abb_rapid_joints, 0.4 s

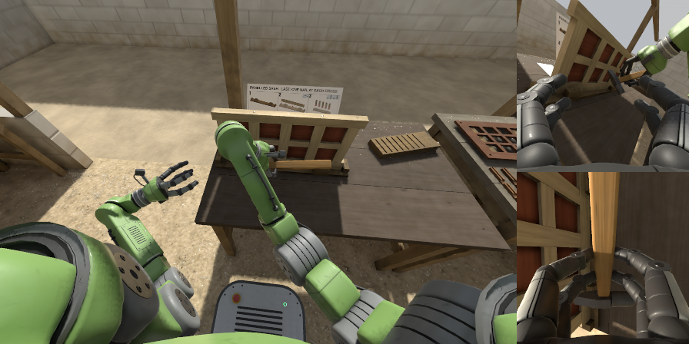R joints -42 4 63 60 74 157 -44, 522 8 912, 43 -36 -83, -89 -4 -45, 19, tips 19 -16 145, 18 19 145, -18 17 146, -18 -15 145. L joints 52 -10 27 86 144 -127 86, 461 287 905, 62 -78 10, -73 -52 44, 94, tips 18 55 147, 18 -55 147, -18 -55 146, -18 55 146. Torso joints 575. Base. Head 6 53. Camera 107 10 1414, 60 6 -80, 10 -99 0
T_ROB_R: MoveAbsJ [-41.6,4.0,63.4,60.3,73.6,157.3,-44.5], vmax, fine, tool0;
T_ROB_R: g_MoveTo 18.7;
T_ROB_R: Set_thumb [18.7,-15.6,144.8];
T_ROB_R: Set_index [18.4,19.1,145.2];
T_ROB_R: Set_middle [-18.4,16.6,146.0];
T_ROB_R: Set_ring [-18.4,-14.8,145.4];
T_ROB_L: MoveAbsJ [51.6,-9.5,27.1,85.6,144.2,-127.0,86.0], vmax, fine, tool0;
T_ROB_L: g_MoveTo 94.4;
T_ROB_L: Set_thumb [18.4,55.3,146.6];
T_ROB_L: Set_index [18.4,-55.2,146.6];
T_ROB_L: Set_middle [-18.4,-54.6,146.3];
T_ROB_L: Set_ring [-18.4,55.0,146.4];
Set_torso [575.3];
Set_base [0.0,0.0,0.0];
Set_head [5.8,52.7];

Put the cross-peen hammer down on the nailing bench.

T_ROB_R: MoveAbsJ [-24.5,11.6,53.7,53.9,98.4,163.6,-55.3], vmax, fine, tool0;
T_ROB_R: g_MoveTo 3.5;
T_ROB_R: Set_thumb [18.6,12.1,129.1];
T_ROB_R: Set_index [18.4,-23.7,118.8];
T_ROB_R: Set_middle [-18.4,-23.4,120.9];
T_ROB_R: Set_ring [-18.4,29.1,113.4];
T_ROB_L: MoveAbsJ [51.7,-9.5,27.1,85.6,144.3,-127.2,86.1], vmax, fine, tool0;
T_ROB_L: g_MoveTo 94.0;
T_ROB_L: Set_thumb [18.4,55.9,146.7];
T_ROB_L: Set_index [18.4,-55.7,146.7];
T_ROB_L: Set_middle [-18.4,-54.4,146.4];
T_ROB_L: Set_ring [-18.4,54.8,146.5];
Set_base [0.2,0.2,0.0];
